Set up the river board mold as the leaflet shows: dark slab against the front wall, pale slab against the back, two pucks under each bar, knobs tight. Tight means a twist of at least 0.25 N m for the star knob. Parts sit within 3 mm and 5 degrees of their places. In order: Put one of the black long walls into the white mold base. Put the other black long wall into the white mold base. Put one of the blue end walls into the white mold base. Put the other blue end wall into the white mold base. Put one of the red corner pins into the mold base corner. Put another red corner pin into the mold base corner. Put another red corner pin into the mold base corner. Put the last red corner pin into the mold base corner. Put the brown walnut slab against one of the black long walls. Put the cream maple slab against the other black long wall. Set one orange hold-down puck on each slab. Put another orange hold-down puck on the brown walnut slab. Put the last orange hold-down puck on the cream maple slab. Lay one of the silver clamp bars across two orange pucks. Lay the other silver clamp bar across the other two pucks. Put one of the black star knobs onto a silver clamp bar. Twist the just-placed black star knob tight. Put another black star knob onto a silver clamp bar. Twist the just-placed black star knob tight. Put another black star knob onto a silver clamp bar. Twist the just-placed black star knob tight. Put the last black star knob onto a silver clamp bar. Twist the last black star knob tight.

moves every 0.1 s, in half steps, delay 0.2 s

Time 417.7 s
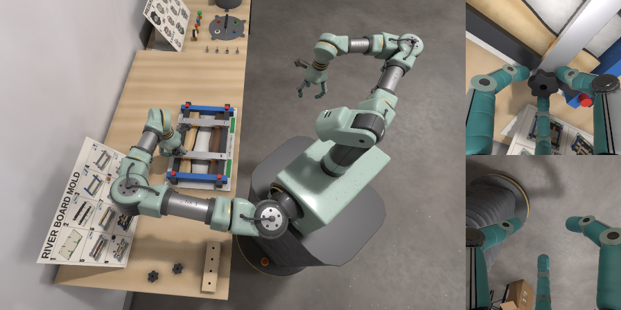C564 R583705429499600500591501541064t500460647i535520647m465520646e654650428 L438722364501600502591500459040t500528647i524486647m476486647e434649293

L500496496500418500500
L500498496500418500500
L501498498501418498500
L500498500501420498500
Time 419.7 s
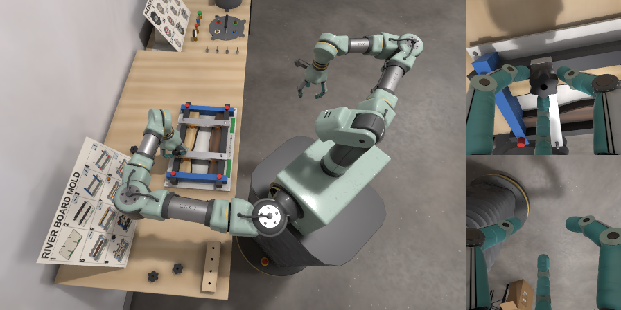C564 R583705429499600500591501541064t500460647i535520647m465520646e654650428 L437722364500600501467499594040t500528647i524486647m476486647e433658292

L501498498500456500500
L501498498500480500500
hold
hold
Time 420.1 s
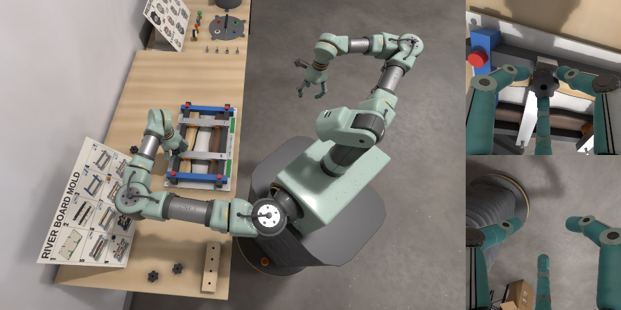C564 R583705429499600500591501541064t500460647i535520647m465520646e654650428 L437722364500600501433499574040t500528647i524486647m476486647e433660292

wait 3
Lt500494500i495503500m505503500
hold
Lt500494500i495503500m505503500
Lt500499500i495503500m505503500
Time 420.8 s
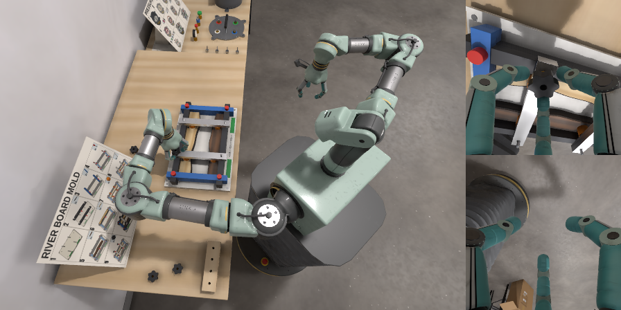C564 R583705429499600500591501541064t500460647i535520647m465520646e654650428 L437722364500600501431499572038t500526647i524486647m477486647e433661292

Lt500497498i496502498m504502498
Lt500493497i492505496m508504496
Lt500492496i491505495m509505495
Lt500492497
hold
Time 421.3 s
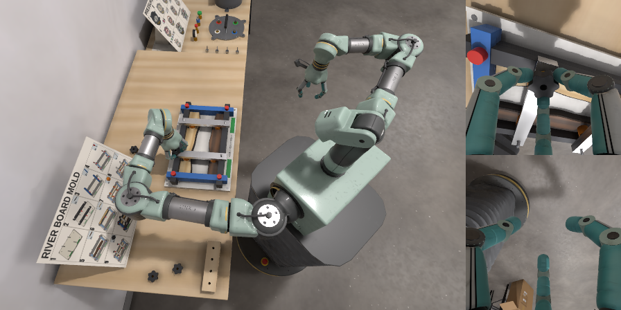C564 R583705429499600500591501541064t500460647i535520647m465520646e654650428 L437722364500600501431499572029t500523647i520489647m480489647e433661292

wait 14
L501496498500514500500
L501496498500546500500
L501496498501578503500
L502496496501596503500
L502496496501602503500
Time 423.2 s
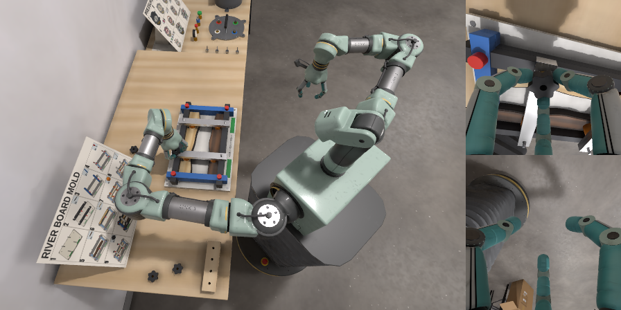C564 R583705429499600500591501541064t500460647i535520647m465520646e654650428 L437722364500600501441499581029t500522646i519488646m480489646e433660292

L502496496500604500500
L502496496500604500500
L502496496502606501500
L501496498501604503500
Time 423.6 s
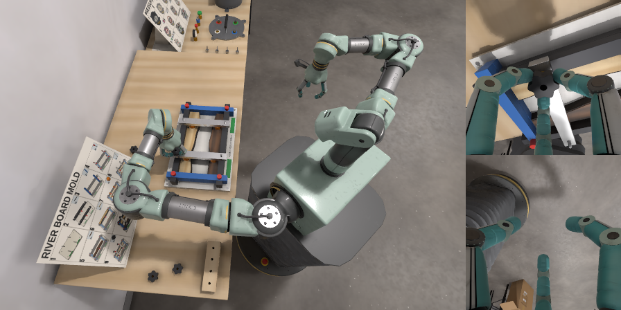C564 R583705429499600500591501541064t500460647i535520647m465520646e654650428 L437722364499600502487498599029t500522647i519488646m480489646e433658292

L501496498501604503500
L501496498501604503500
L501496498501604503500i493506496
L501496498501606503500
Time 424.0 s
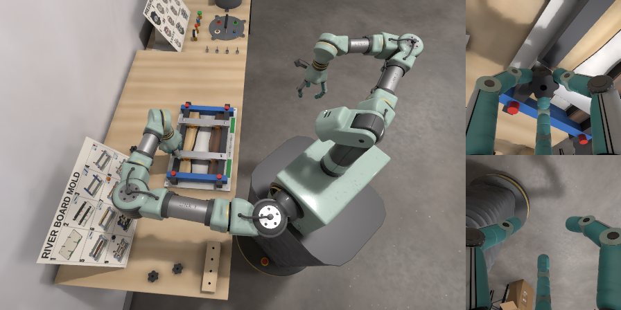C564 R583705429499600500591501541064t500460647i535520647m465520646e654650428 L438722364500600502552498585029t500522647i519488646m480489646e433655292

L502496496499606502500
L501496498500606500500
L501496498500604500500
L501496498502604501500
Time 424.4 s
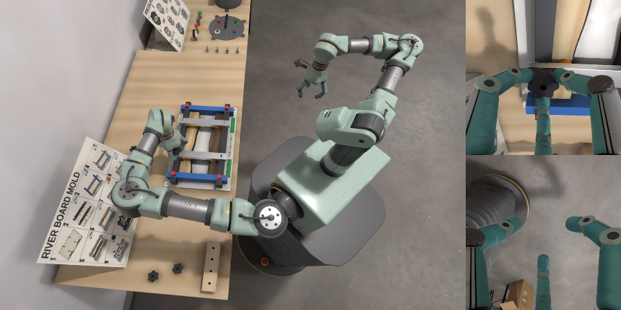C564 R583705429499600500591501541064t500460647i535520647m465520646e654650428 L438722364500600502591499541029t500522647i520488646m480489646e433652293

L501496498501604503500
L502496496501604503500
L502496496501604503500m509503497
L501496498502604501500
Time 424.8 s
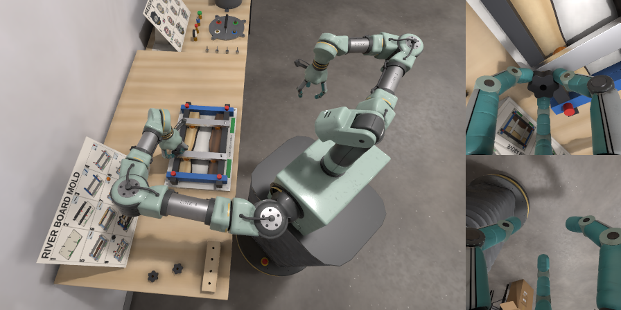C564 R583705429499600500591501541064t500460647i535520647m465520646e654650428 L438722364501600502598499483029t500522646i520488646m480489646e433650293

L501496498502590501500
L501496498500560500500
hold
hold
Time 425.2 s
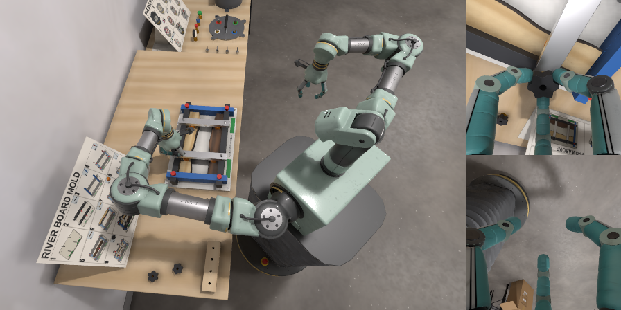C564 R583705429499600500591501541064t500460647i535520647m465520646e654650428 L438722364501600502574500433029t500522646i520488646m480488646e434648294

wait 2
L501498498t500496498i496503498m505502498
Lt500499500i499500500m501500500
Lt500501500i501499500m499499500
Lt500503500i502499500m498499500
Lt500504500i503498500m497498500
Lm497498500
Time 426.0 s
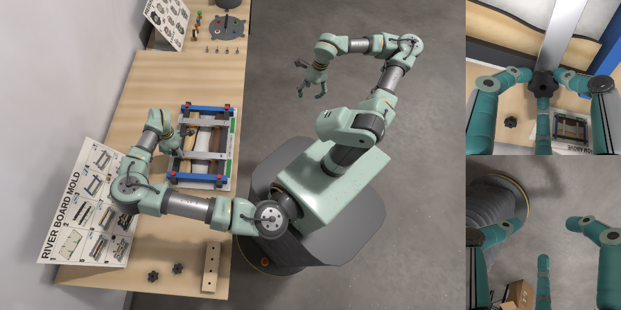C564 R583705429499600500591501541064t500460647i535520647m465520646e654650428 L438722364501600501569500428032t500524647i521487647m479487647e434648294

Lt500502500i502499500m498499500
Lt500501500
Lt500501500i501500500
hold
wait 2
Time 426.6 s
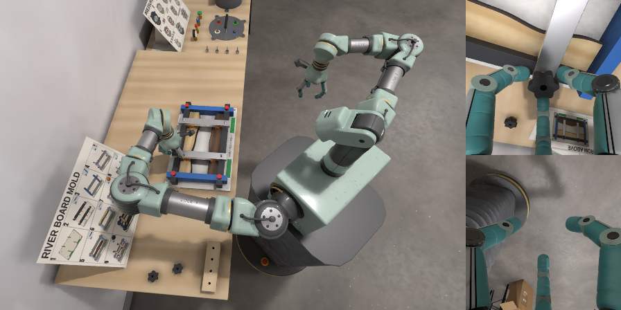C564 R583705429499600500591501541064t500460647i535520647m465520646e654650428 L438722364501600501569500428040t500528647i524486647m476486647e434648294

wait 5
L502496496500488500500
L502496496500464500500
L501498498500440500500
L499498497501426498500
L499498497501420498500
L500498496501420498500
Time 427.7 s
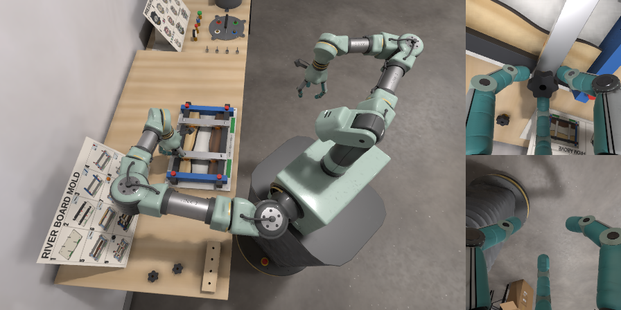C564 R583705429499600500591501541064t500460647i535520647m465520646e654650428 L438722364501600501579500439040t500528647i524486647m476486647e434648294

L502498496498420499500
L501498498498420499500
L501498498500418500500
L501498498501418498500
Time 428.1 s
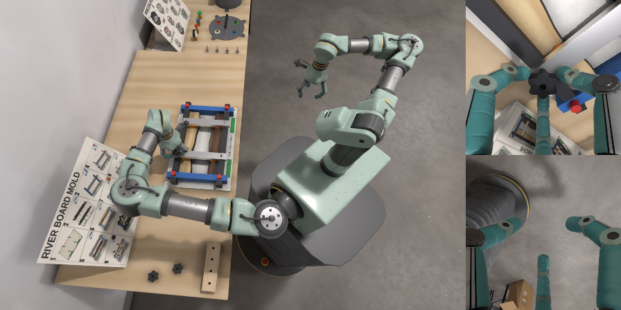C564 R583705429499600500591501541064t500460647i535520647m465520646e654650428 L438722364501600502597499475040t500528647i524486647m476486647e433650293

L501498498501418498500
L501496498501420498500
L499498497500420500500
L499498497500420500500
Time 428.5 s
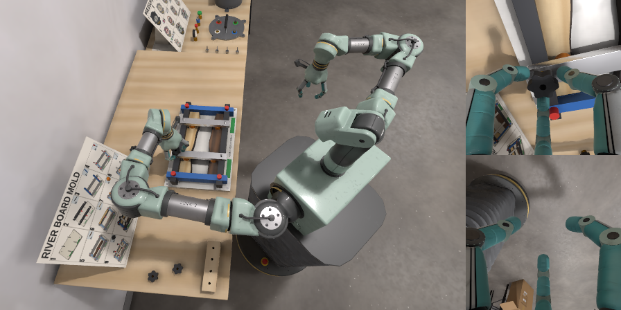C564 R583705429499600500591501541064t500460647i535520647m465520646e654650428 L438722364501600502598499521040t500528647i524486647m476486647e433652293

L502498496499418497500
L501498498501418498500
L501498498501418498500
L502498496500420500500
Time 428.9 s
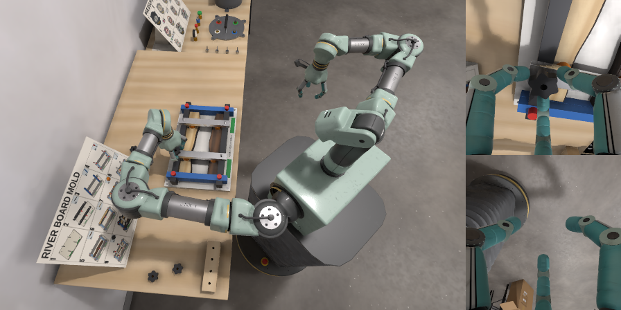C564 R583705429499600500591501541064t500460647i535520647m465520646e654650428 L438722364500600502574498567040t500528647i524486647m476486647e433654292

L501498498500420500500
L501496498500420500500
L501498498501420498500
L499498497499420497500
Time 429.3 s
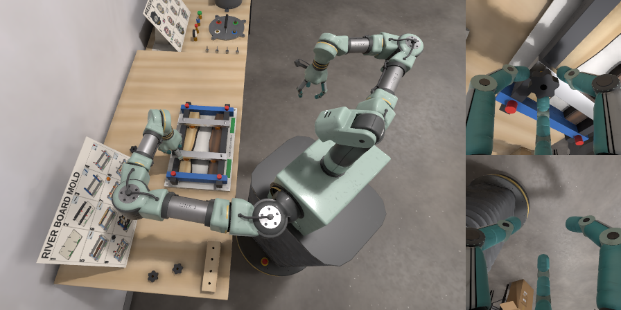C564 R583705429499600500591501541064t500460647i535520647m465520646e654650428 L438722364500600503541498591040t500528647i524486647m476486647e433656292

L500498496499418497500
L501496498499418497500
L501498498500418500500
L501498498500420500500
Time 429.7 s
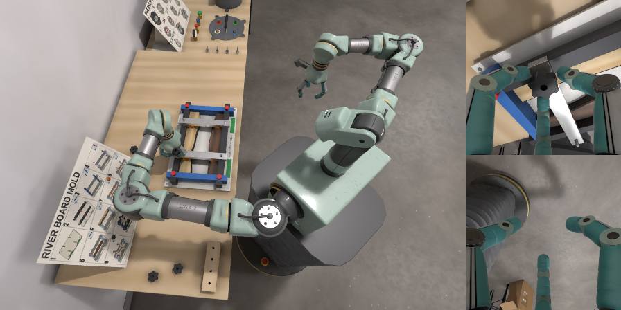C564 R583705429499600500591501541064t500460647i535520647m465520646e654650428 L437722364500600502490498600040t500528647i524486647m476486647e433658292

L502498496500420500500
L501498498500432500500
L501498498500456500500
L501498498
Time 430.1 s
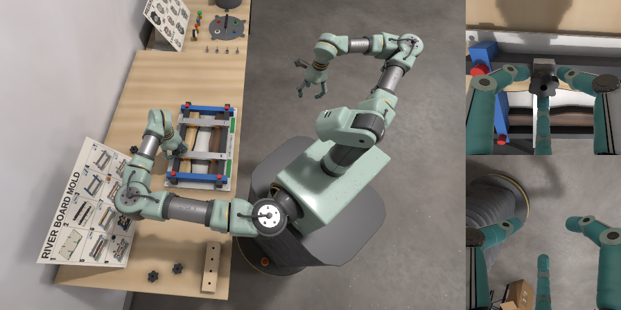C564 R583705429499600500591501541064t500460647i535520647m465520646e654650428 L437722364499600502451498587040t500528647i524486647m476486647e433660292

L501496498500494500500
hold
L501498498
hold
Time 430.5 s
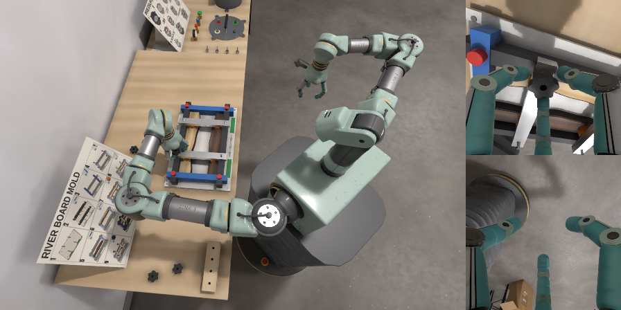C564 R583705429499600500591501541064t500460647i535520647m465520646e654650428 L437722364499600502431498573040t500528647i524486647m476486647e433661292

hold
L501498498t500495500i496503500m504503500
hold
Lt500495500i496503500m505503500
Lt500495500i495503500m505503500
Lt500498499i497501499m503501499
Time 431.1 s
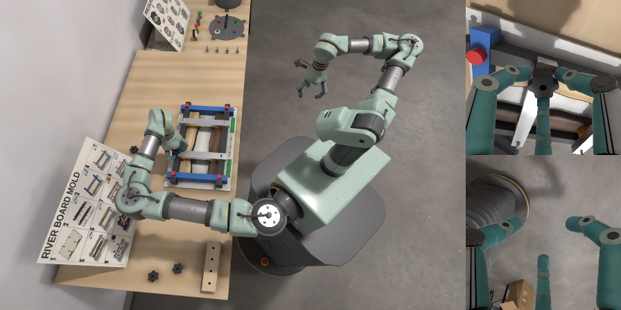C564 R583705429499600500591501541064t500460647i535520647m465520646e654650428 L437722364499600501431498572033t500524647i522488647m478488647e433661292

Lt500495498i493504497m507504497
Lt500493496i491505495m509505495
Lt500493497
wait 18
L501496498500514500500
L501496498500546500500
L501496498502578501500
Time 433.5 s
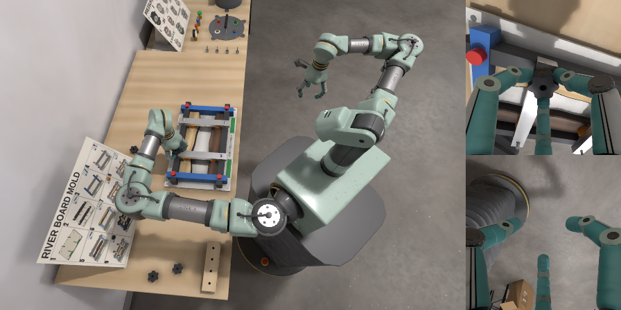C564 R583705429499600500591501541064t500460647i535520647m465520646e654650428 L437722364499600501431498572029t500522646i520489646m480489646e433661292

L501496498502598501500
L502496496502604501500
L502496496501604503500
L502496496501604503500
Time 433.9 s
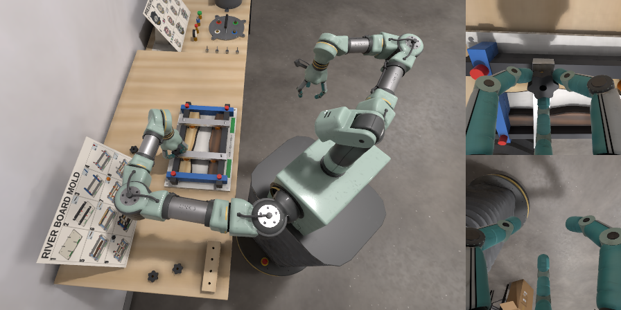C564 R583705429499600500591501541064t500460647i535520647m465520646e654650428 L437722364499600502460498591029t500522646i520488646m480489646e433659292

L502496496501604503500
L501496498499604502500
L501496498499604502500
L501496498499604502500
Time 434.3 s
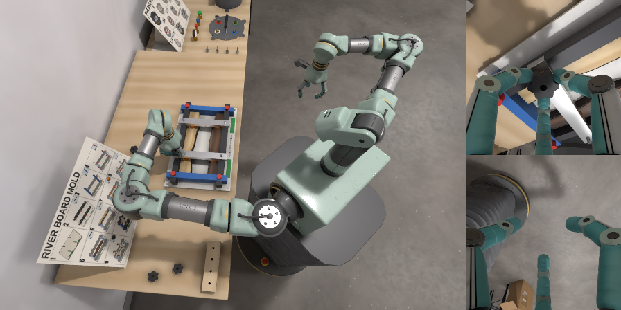C564 R583705429499600500591501541064t500460647i535520647m465520646e654650428 L438722364500600503511497599029t500522646i520488646m480489646e433656292

L501496498502604501500
L501496498502604501500
L502496496502606501500i493506497m509503497
L502496496501606503500
